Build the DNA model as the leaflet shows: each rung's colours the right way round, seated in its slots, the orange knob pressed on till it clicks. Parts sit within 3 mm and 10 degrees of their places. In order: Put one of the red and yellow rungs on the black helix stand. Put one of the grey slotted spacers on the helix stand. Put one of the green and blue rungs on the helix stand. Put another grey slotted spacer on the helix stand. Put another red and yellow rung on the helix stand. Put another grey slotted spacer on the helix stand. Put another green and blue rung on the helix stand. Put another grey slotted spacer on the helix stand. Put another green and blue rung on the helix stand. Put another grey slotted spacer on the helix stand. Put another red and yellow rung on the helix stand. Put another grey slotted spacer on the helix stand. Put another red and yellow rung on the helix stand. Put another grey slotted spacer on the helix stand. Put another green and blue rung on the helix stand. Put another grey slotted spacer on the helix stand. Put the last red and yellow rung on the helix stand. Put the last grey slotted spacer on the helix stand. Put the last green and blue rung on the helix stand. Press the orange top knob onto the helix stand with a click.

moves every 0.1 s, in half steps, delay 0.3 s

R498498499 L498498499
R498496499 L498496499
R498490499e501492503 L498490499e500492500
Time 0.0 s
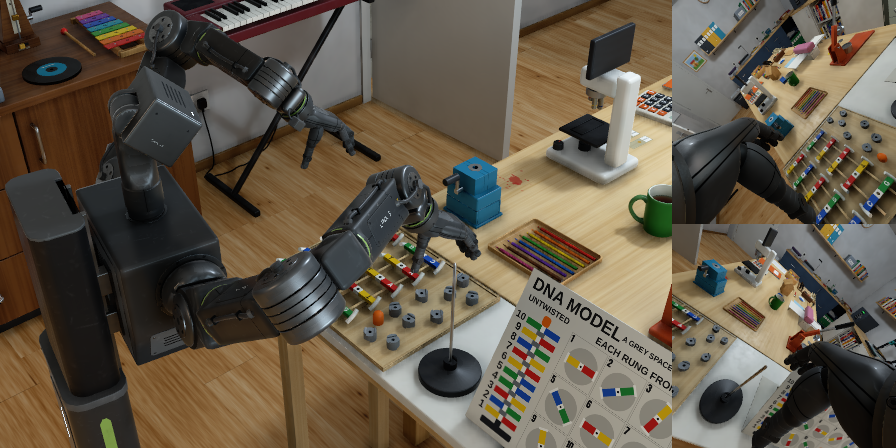C536 R532738557500600500588500548081t513490603i518589604m503589605r489590602l476588586e478691477 L485732629500600500412500452081t513510603i518411604m503410605r489410602l476412586e410689673

R497482501e501482503 L496482501e500482500
R496470501e501470503 L496470501e500472500
R496460501e502460501 L496460501e502462501
R496448499e502450501 L498450499e502452501
R498440499e501444503 L498440499e502446501
R498434499e499440502 L498434499e501442498
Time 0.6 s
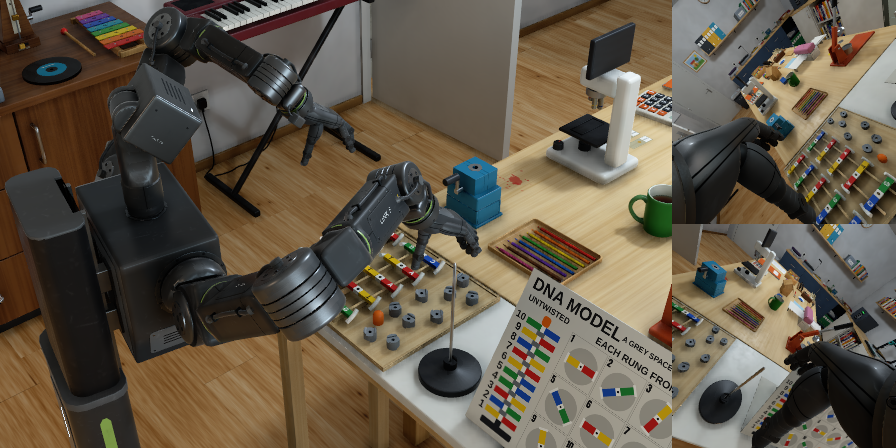C536 R532736557500600500588500548081t513490603i518589604m503589605r489590602l476588586e478689477 L485729629500600500412500452081t513510603i518411604m503410605r489410602l476412586e410687673

R498434499e499440502 L497434501e500442500
R497434501e499440502 L497436501e500442500
R497438501e501442503 L497438501e500442500
R497440501e501442503 L498440499e500444500
R497444501e501444503 L498444499e502446501
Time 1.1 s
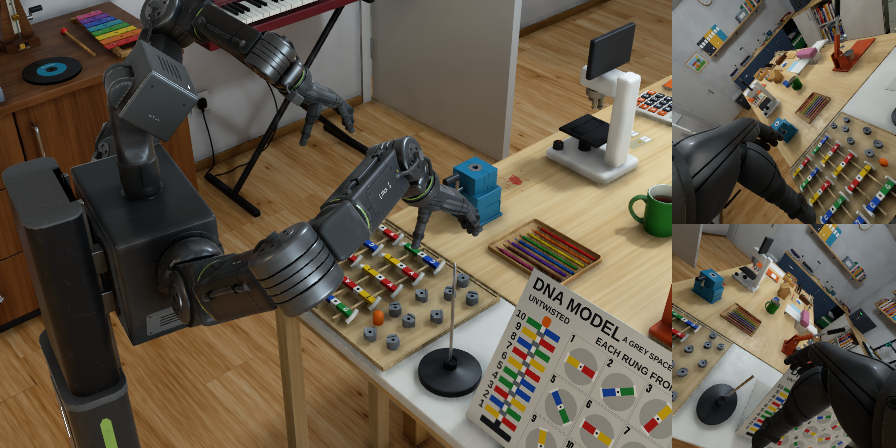C536 R532726557500600500588500548081t513490603i518589604m503589605r489590602l476588586e478678477 L485719629500600500412500452081t513510603i518411604m503410605r489410602l476412586e410676673

R496446499e502446501 L496448499e502446501
R496444499e502444501 L496446501e502446501
R496442499e502442501 L496442501e500444500
R497442501e501442503 L497442501e500444500
R497444501e501444503 L497444501e500446500
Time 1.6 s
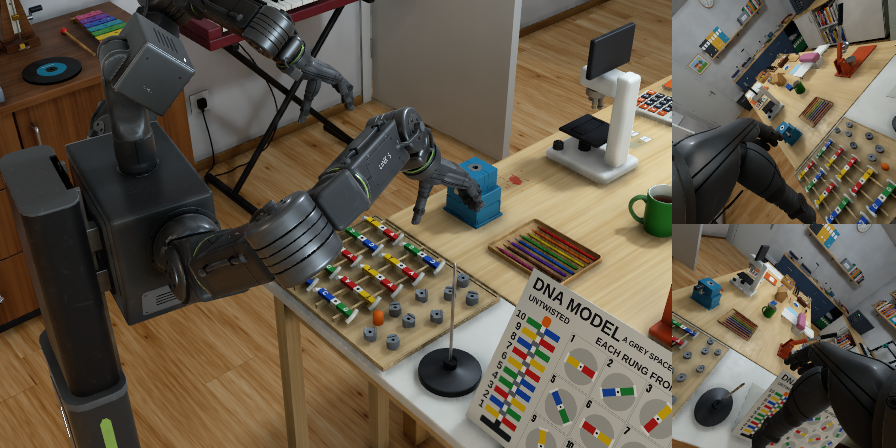C536 R532713557500600500588500548081t513490603i518589604m503589605r489590602l476588586e478667478 L485706629500600500412500452081t513510603i518411604m503410605r489410602l476412586e410665673

R497446501e501446503 L497446501e502448501
R498446499e502446501 L498446499e502448501
R498442499e502444501 L498444499e502446501
R496444499e502444501 L496444499e502444501
R496442501e501442503 L496442499e500444500
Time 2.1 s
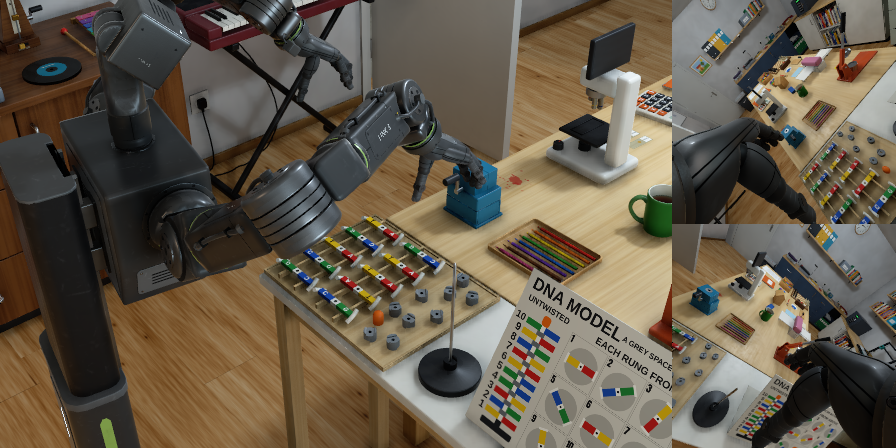C536 R532702557500600500588500548081t513490603i518589604m503589605r489590602l476588586e478656478 L485695630500600500412500452081t513510603i518411604m503410605r489410602l476412586e410654673

R496444501e501444503 L496444501e500446500
R497444501e501444503 L497444501e500446500
R498444499e501444503 L497444501e502446501
R498444499e502444501 L497444501e502444501
R496442499e502442501 L496442499e502444501
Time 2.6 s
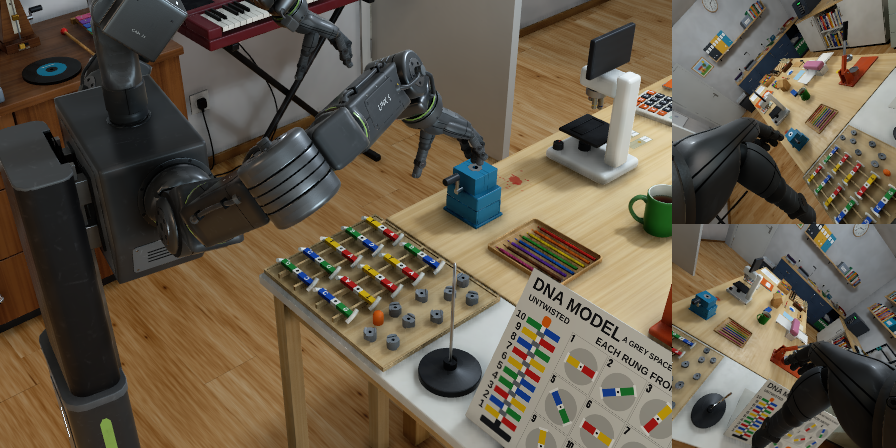C536 R532692557500600500588500548081t513490603i518589604m503589605r489590602l476588586e478645478 L485685629500600500412500452081t513510603i518411604m503410605r489410602l476412586e410643673

R496442501e501442503 L496442499e502444501
R496442501e501442503 L496444499e502444501
R496440501e501442503 L497442501e500444500
R497442501e501444503 L497444501e500444500
R498444499e501444503 L497444501e500446500
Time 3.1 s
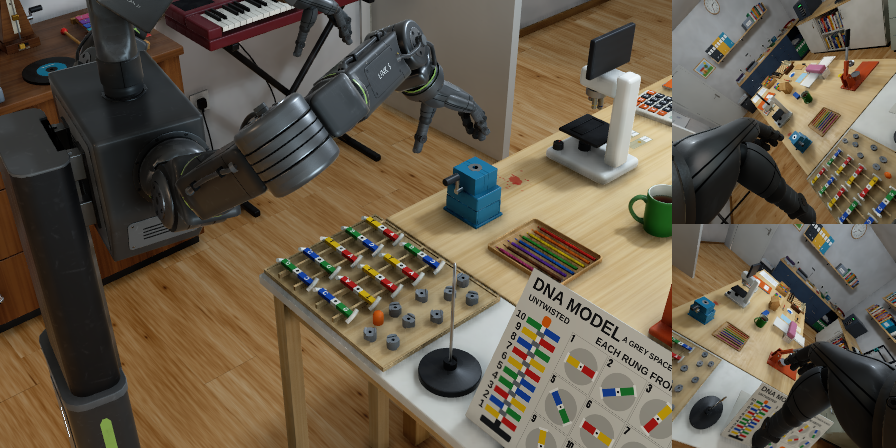C536 R533679557500600500588500548081t513490603i518589604m503589605r489590602l476588586e478633477 L485673629500600500412500452081t513510603i518411604m503410605r489410602l476412586e410631673

R498450499e504446501 L496450499e502448501
R496458499e504448501 L496458499e503450503
R496470501e504460501 L496470499e503462503
R496480501 L497480501
L497490501
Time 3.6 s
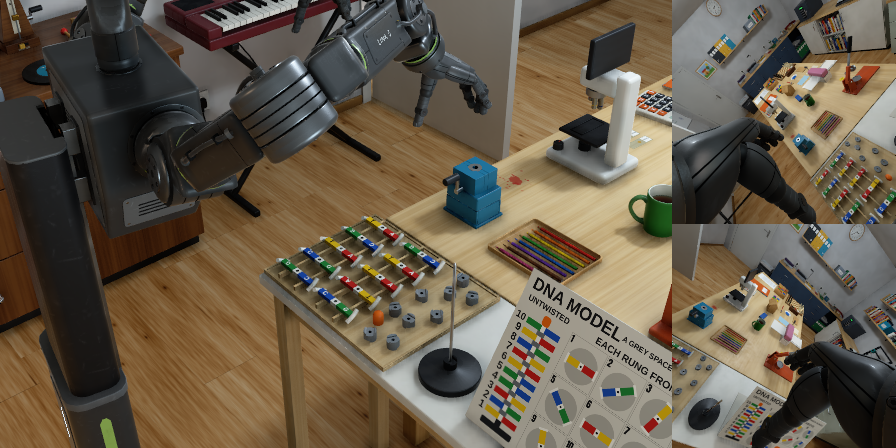C536 R533669557500600500588500548081t513490603i518589604m503589605r489590602l476588586e478622478 L485663630500600500412500452081t513510603i518411604m503410605r489410602l476412586e410620673

hold
R498496499
hold
hold
hold
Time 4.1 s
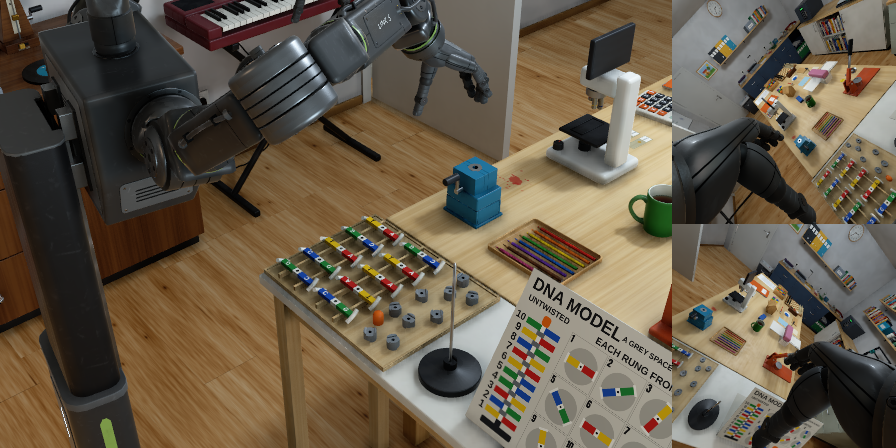C536 R532665557500600500588500548081t513490603i518589604m503589605r489590602l476588586e478617477 L485658630500600500412500452081t513510603i518411604m503410605r489410602l476412586e410616673

B501499499
B505493493
B511482482
B518470469
B525460459
B529452452
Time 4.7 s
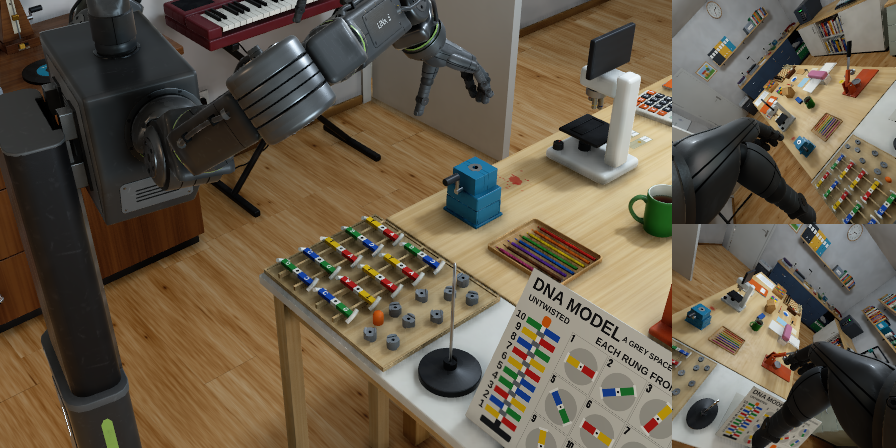C536 R533664555500600500589500546081t513490603i518589604m503589605r489590602l476588586e479617476 L487658628500600500411500454081t513510603i518411604m503410605r489410602l476412586e412616672

B531447448
B531447447
B529451450
B526457456
B521466465
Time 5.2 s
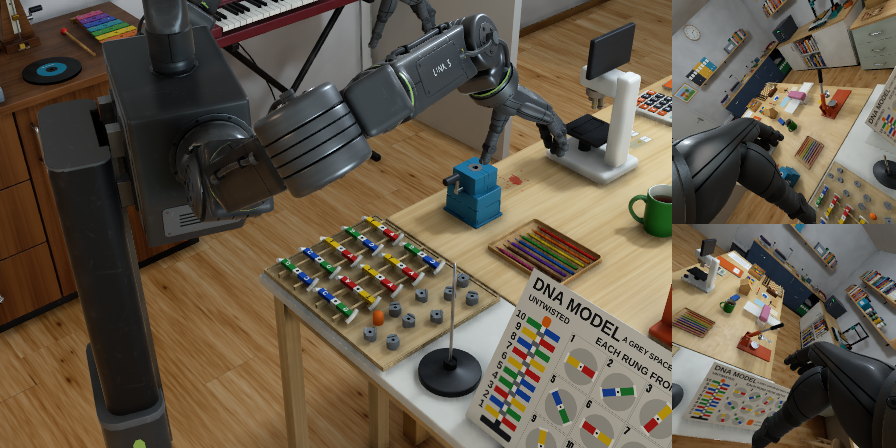C536 R556665516499600500595501531081t513490603i518589604m503589605r489590602l476588586e486618451 L522658596499600500405499469081t513510603i518411604m503410605r489410602l476412586e451615655

B514477476
B507489489
hold
hold
hold
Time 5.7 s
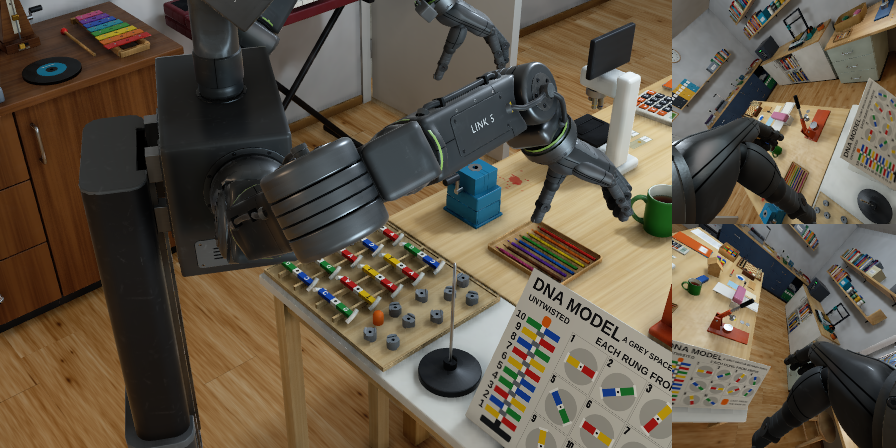C536 R566665483500600501598500518081t513490603i518589604m503589605r489590602l476588586e489617427 L543658567500600501402500482081t513510603i518411604m503410605r489410602l476412586e483616634

hold
hold
hold
hold
hold
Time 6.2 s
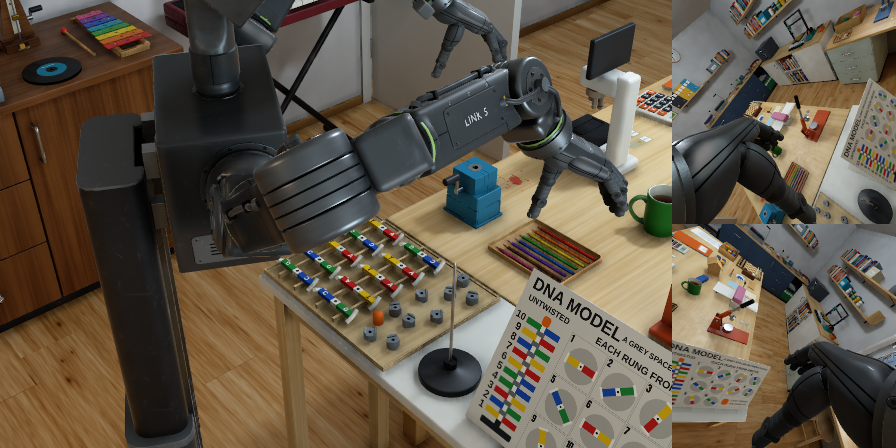C536 R565664486500600500598500518081t513490603i518589604m503589605r489590602l476588586e489617426 L542658570500600500402500482081t513510603i518411604m503410605r489410602l476412586e485615633

hold
E505502
E526507
E558516
E591526
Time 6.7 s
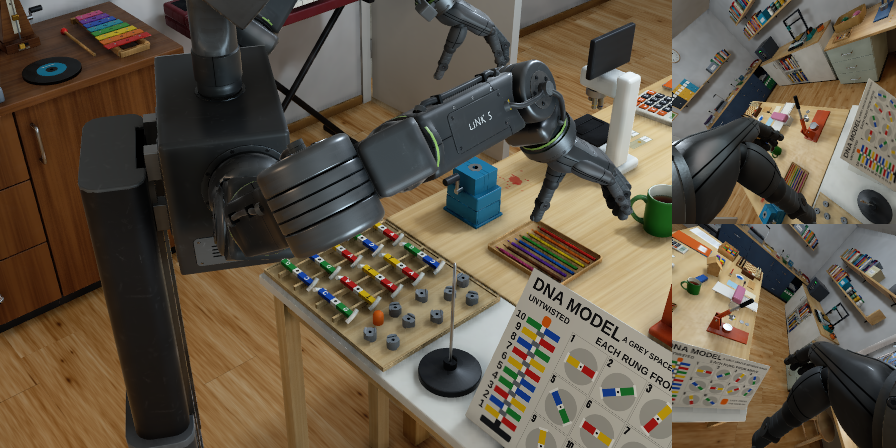C536 R565664485500600500598500518081t513490603i518589604m503589605r489590602l476588586e489617426 L542658569500600500402500482081t513510603i518411604m503410605r489410602l476412586e485615633

E614533
E622535
E611532
E584524
hold
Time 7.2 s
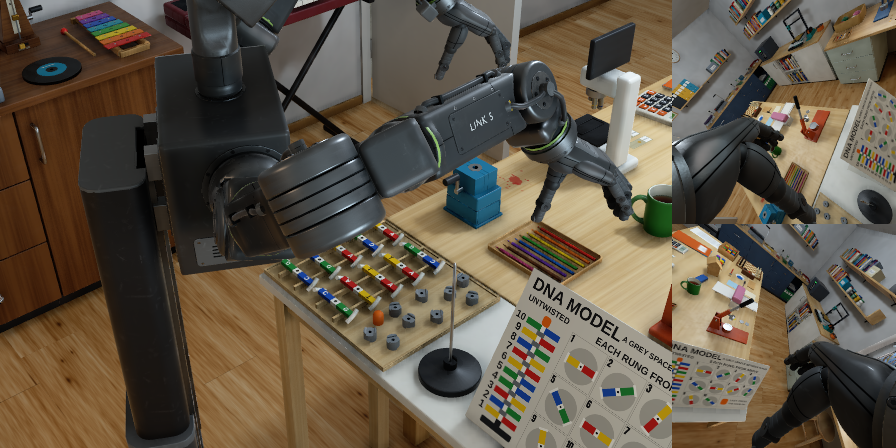C536 R566664485500600500598500518081t513490603i518589604m503589605r489590602l476588586e490617426 L543658568500600500402500482081t513510603i518411604m503410605r489410602l476412586e485616633

hold
hold
hold
hold
hold
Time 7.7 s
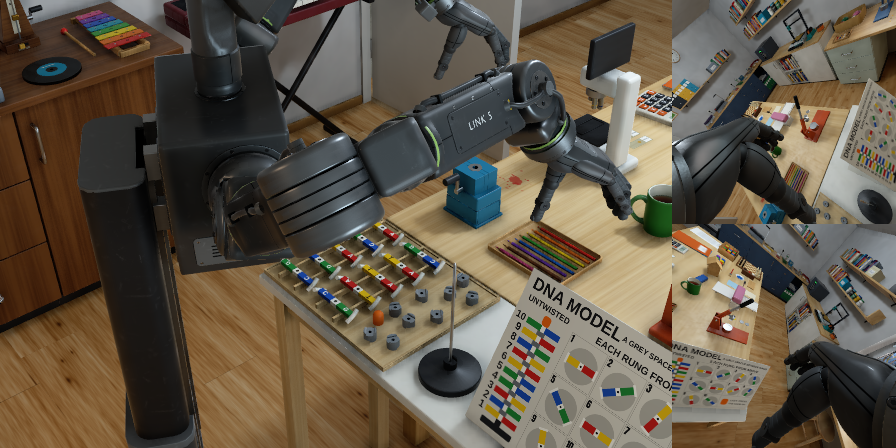C536 R565664485500600500598500518081t513490603i518589604m503589605r489590602l476588586e490617426 L543658569500600500402500482081t513510603i518411604m503410605r489410602l476412586e485615633

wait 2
Li499500500m500511500r500504501
Li497500500m500533492r500524499l501513505
Li496500500m501547473r501550481l504539502
Li496500500m502538461r502549459l506553481
Lm502518467r502528457l504538461
Lr501507476
Ll501501484
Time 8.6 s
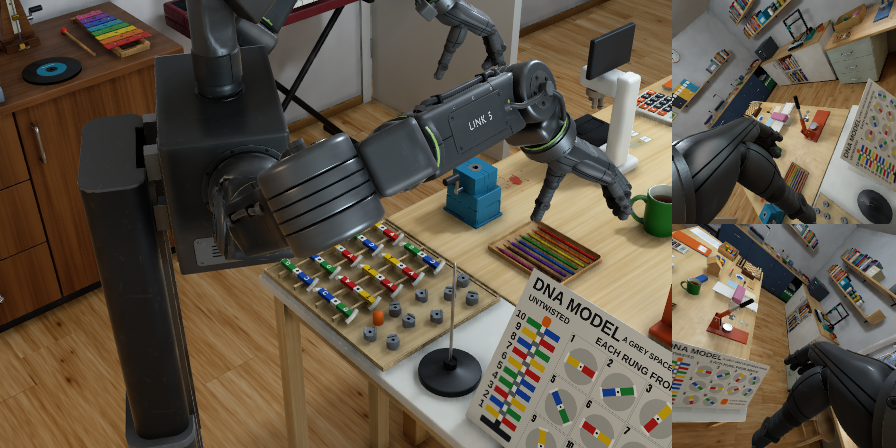C536 R566664485500600500598500518081t513490603i518589604m503589605r489590602l476588586e489617426 L543658569500600500402500482070t513510603i515411604m504445595r489439599l478430591e485615633

Lr500500498l500499495
Ll501500498
L497502500499502501500r500500498
L501506499497506506500l500500499
L504512496495510509500e517524508
L507518496492516512500r500499499e526538513
